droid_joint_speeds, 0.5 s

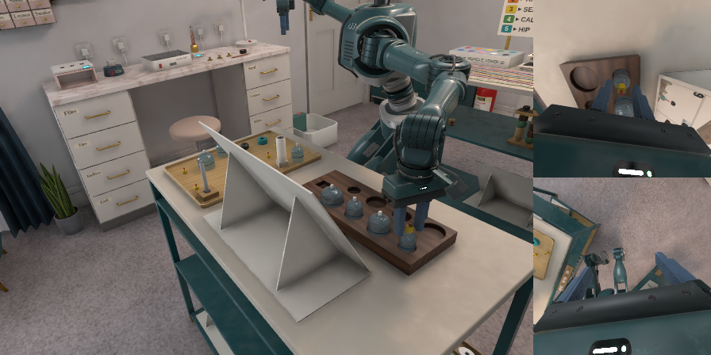R joints 112 51 -76 105 -67 116 -119, 389 -235 337, 0 0 -100, 0 -100 0, 110. L joints 97 118 -97 53 -92 88 -130, 32 792 86, 0 0 -100, 91 41 0, 35. Torso joints 330. Base. Camera 185 1397 558, 18 -85 -50, -98 -16 -9

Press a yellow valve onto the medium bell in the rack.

[0.00, 0.00, 0.00, 0.00, 0.00, 0.00, 0.00, 0.00, -0.20, 0.10, 0.43, 0.49, -0.03, 0.29, 0.32, 0.68, 0.000, 0.000, 0.000, 0.000]
